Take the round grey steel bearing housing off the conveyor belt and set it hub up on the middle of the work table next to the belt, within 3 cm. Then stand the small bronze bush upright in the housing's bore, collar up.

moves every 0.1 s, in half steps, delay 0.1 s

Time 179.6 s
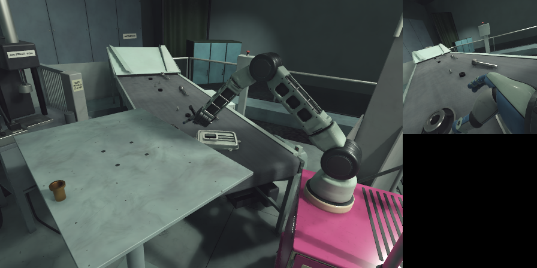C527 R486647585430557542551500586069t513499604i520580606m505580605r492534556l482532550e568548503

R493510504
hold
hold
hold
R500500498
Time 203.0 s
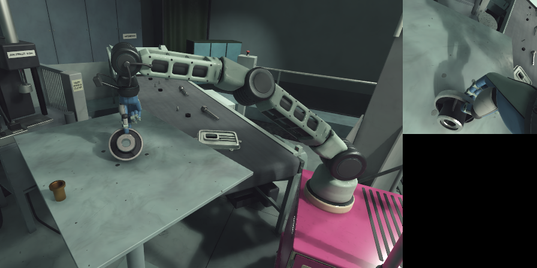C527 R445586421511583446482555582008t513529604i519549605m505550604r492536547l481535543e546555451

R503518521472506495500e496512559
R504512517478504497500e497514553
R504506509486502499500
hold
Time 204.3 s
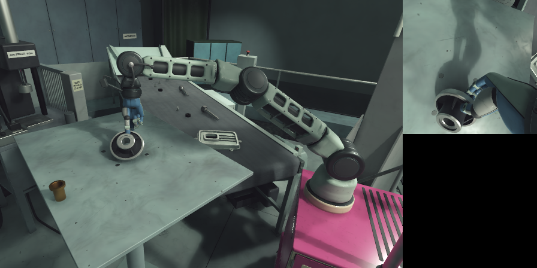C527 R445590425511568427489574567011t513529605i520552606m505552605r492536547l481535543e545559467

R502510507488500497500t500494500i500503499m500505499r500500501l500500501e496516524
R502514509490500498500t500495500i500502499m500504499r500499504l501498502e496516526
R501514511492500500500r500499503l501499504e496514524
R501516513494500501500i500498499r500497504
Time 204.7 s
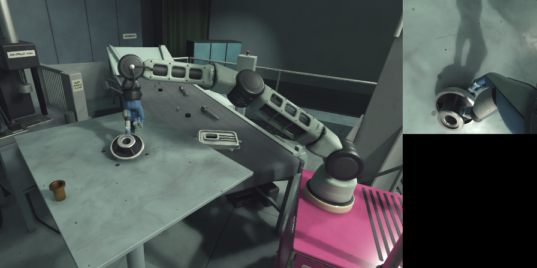C527 R445593427512561422491579561023t513524604i520559606m505560605r492535549l482534544e544563473

R499518512r500498503l500500502
R500516510t500504500i499496499r500500504l500499504
R501516511t501511498i499492499m500495499r500501501l500500502
R502514509t502518494i499488497m500491497r500501499l500501499
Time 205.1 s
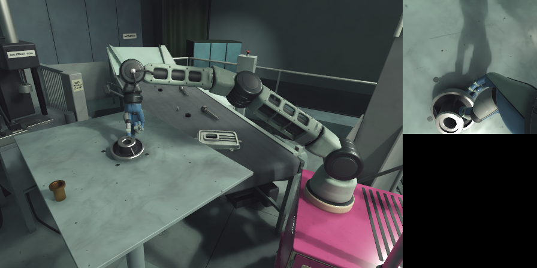C527 R444596429512559420491581558025t513523604i520560606m505561605r492533553l482533548e544565477

R501510506t502517494i499488497m500490497r500500498l501500498
R501508504506500501500t499489502i500501500m500499501r500500502l500500501
R501506506514500501500t499486503i500501500r500500502
R501504504522500503500t499486503
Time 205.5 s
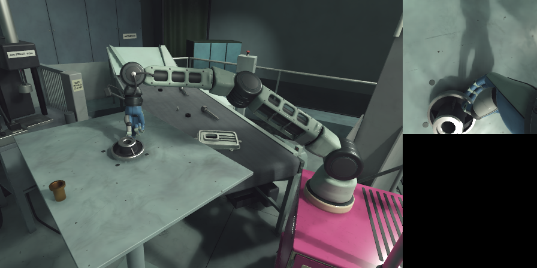C527 R444599431512560421491580559011t514532602i520555605m505555604r492534553l482533548e544565479

R501502502526500504500t499493501m500503501r500500501l500500501
R501502502526500504500t499500500m500504501
R502502500524500504500t500502500
R501500502519500505500t500503500
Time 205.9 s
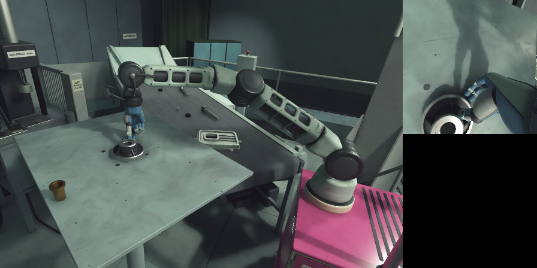C527 R444599432511573433489568572024t512519605i520556605m505554605r492534555l482533550e544562473

Rm500503501
R502500499502500500500
hold
Rm501501500
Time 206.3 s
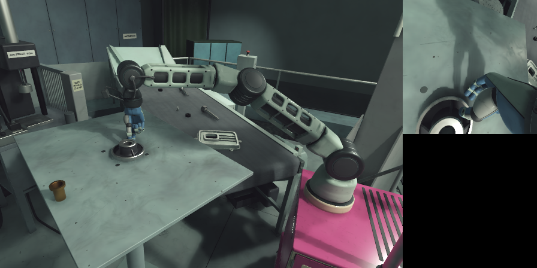C527 R444599433509579439488561578022t512522605i520556605m505558606r492534555l482533550e545561471

Rm501501499
R502502500
R504504501m500500499
hold
R504502501
Rm499502501
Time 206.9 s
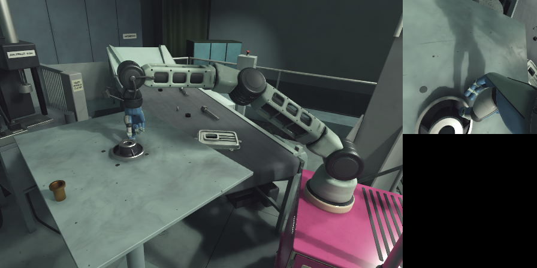C527 R444600433509579439488561578022t512522605i520556605m506556604r492534555l482533550e545561471

hold
R502500499
R502486500m500502501
R504470501501500504500m500502501
R506462499506502518500m500500501
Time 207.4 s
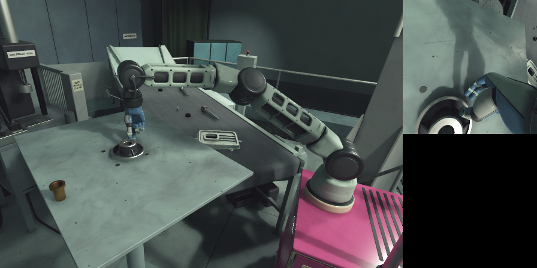C527 R444599433509579439488561578022t512522605i520556605m505558605r492534555l482533550e545560471

R509462498509504529500t500496500i500504501m500503500
R513466497512506534500t500487499i500512500m500511499
R517472496512506534500t500480499i500520500m500519499
R520478493512506534500t500475500i500525500m500524500
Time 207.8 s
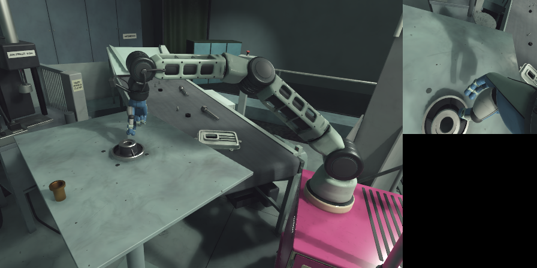C527 R445591433493583445480553582031t512518605i520561606m505562606r492534555l482533550e554549475

R523482491512506534500t500478499i500521499m500521500
R523486489512504534500
R525490492510504533500
R526492488510506533500
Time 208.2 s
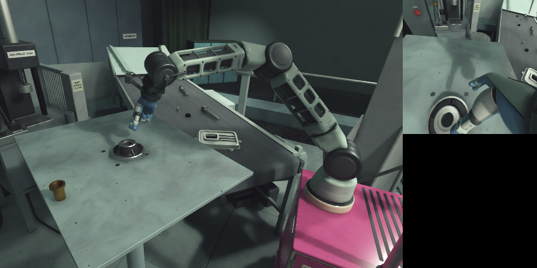C527 R448587431470583453471539588081t512491604i520588605m505588606r492534555l482533550e567536476

R528494488512506536500
R528498486512506534500
R528500486512506534500
R529500484512504534500
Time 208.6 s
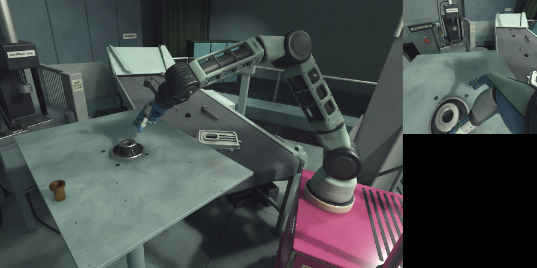C527 R453585429447576462467523592081t512490603i520589604m505589605r492534555l482533550e579525471

R531500485512504534500
R535500484512506534500
R535500482511506531500
R521500489506504518500
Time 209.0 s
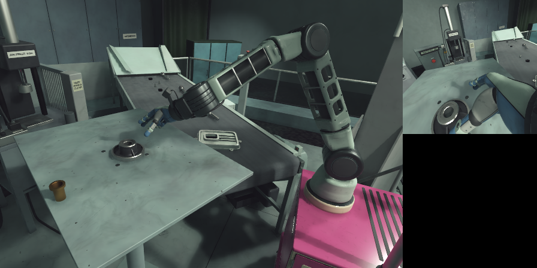C527 R459585426428563471467505594081t512490603i520589604m505589605r492534555l482533550e588518462

hold
hold
R502500499
hold
R502500499
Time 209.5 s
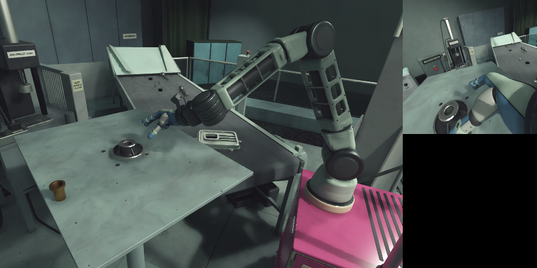C527 R461585424423558474468500595081t512490603i520589604m505589605r492534555l482533550e589517460

hold
hold
R502500499
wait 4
Ri498501500m499488500
Ri495501500m499465490
Ri493500499m499453470
Rm501463460
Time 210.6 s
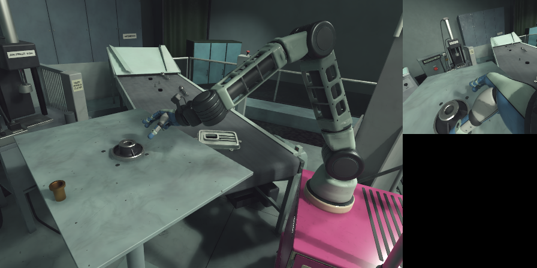C527 R461585424423558474468500595079t512489603i518589604m504574604r492534555l482533550e589517460

Ri498500500m500483469
Ri499501500
Rm501499495
hold
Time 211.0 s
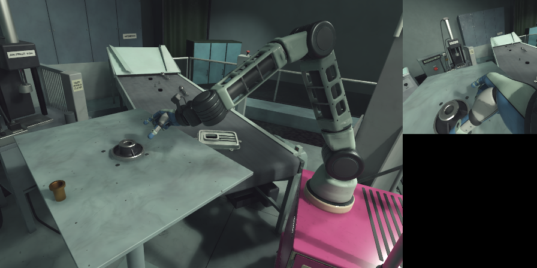C527 R461585424423558474468500595061t512489603i513589604m505537564r492534555l482533550e589517460

R495500488
R485498469500498502500
R476498449500496502500
R468498437
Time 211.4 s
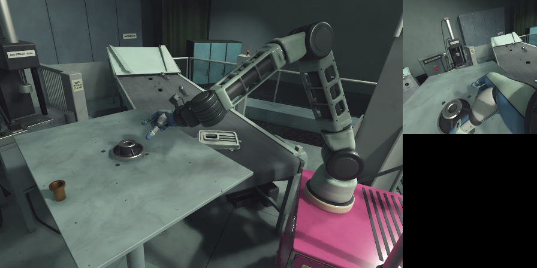C527 R459584421423558473467500595061t512489603i513589604m506537563r492534555l482533550e587518459

R461500424500496500500
R455502417500494502500
R451504414500492502500
R451504414500492502500
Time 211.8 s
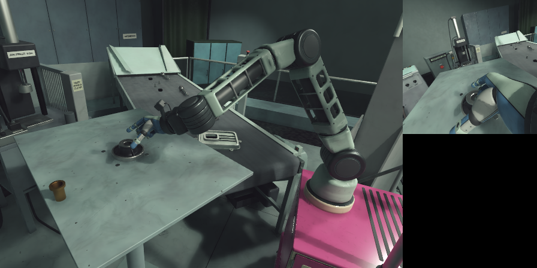C527 R451584405424558471464500593061t512489603i513589604m506537563r492534555l482533550e576525454

R451506416500492502500
R451510416500492502500
R455510425500494502500
R462510437500496502500
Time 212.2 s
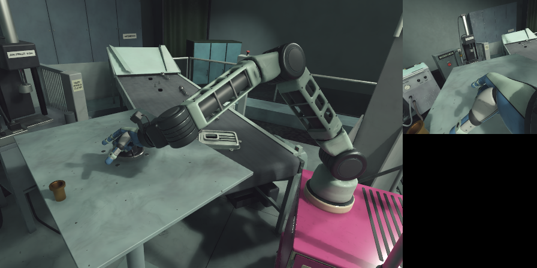C527 R439586387425557466459500591061t512489603i513589604m506537563r492534555l482533550e563535445

R469508451500496502500
R475508461
R486504472
R495502488500500502500
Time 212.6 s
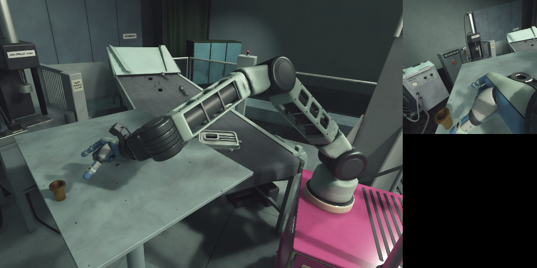C527 R431588375426557464457500590061t512489603i513589604m506537563r492534555l482533550e555544437

R500500498
hold
hold
hold
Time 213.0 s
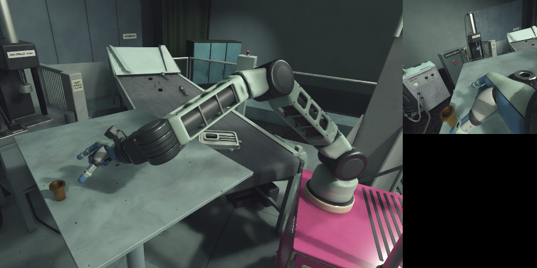C527 R430588373425556464457500590061t512489603i513589604m506537563r492534555l482533550e555545436

hold
R503498503
R503498505
R501500502
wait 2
